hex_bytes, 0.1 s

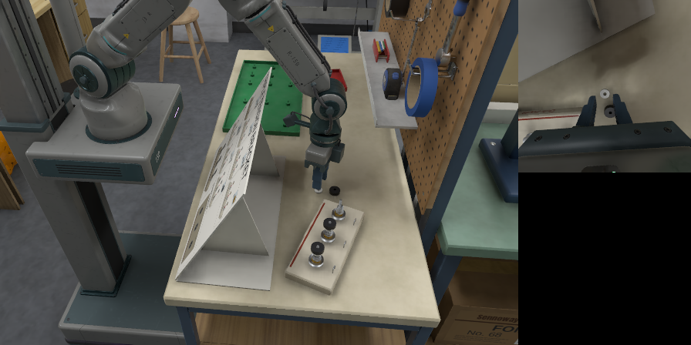R 138 687 747, 0 100 0, 45 0 90, 28. Base. Camera 1546, -1 66 75, 100 1 0

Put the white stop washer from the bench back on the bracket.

800800800800800800BE0800800800
